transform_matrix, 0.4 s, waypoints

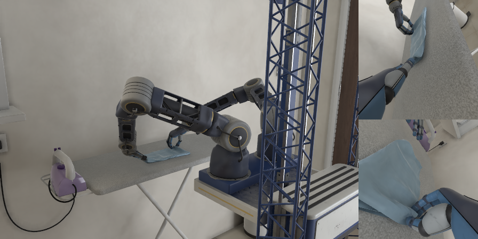R 772 -44 892, 18 7 -98, 38 91 13, 9, tips 13 31 103, 17 51 105, 4 54 105, -10 49 102. L 655 290 902, 28 10 -96, -62 78 -10, 25, tips 47 -87 62, 22 -120 82, 4 -129 85, -15 -121 82. Camera -620 1012 1498, 76 -60 -25, -62 -79 0
right matrix: -0.906 0.382 0.180 0.772 0.399 0.915 0.066 -0.044 -0.140 0.132 -0.981 0.892; gripper: 0.009; thumb: 0.013 0.031 0.103; index: 0.017 0.051 0.105; middle: 0.004 0.054 0.105; ring: -0.010 0.049 0.102
left matrix: -0.733 -0.621 0.278 0.655 -0.621 0.777 0.099 0.290 -0.278 -0.100 -0.955 0.902; gripper: 0.025; thumb: 0.047 -0.087 0.062; index: 0.022 -0.120 0.082; middle: 0.004 -0.129 0.085; ring: -0.015 -0.121 0.082

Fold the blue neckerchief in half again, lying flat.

right matrix: -0.873 0.390 0.294 0.771 0.472 0.826 0.307 -0.049 -0.123 0.407 -0.905 0.891; gripper: 0.011; thumb: 0.013 0.030 0.103; index: 0.018 0.050 0.105; middle: 0.004 0.052 0.105; ring: -0.010 0.048 0.102
left ring: -0.015 -0.122 0.082
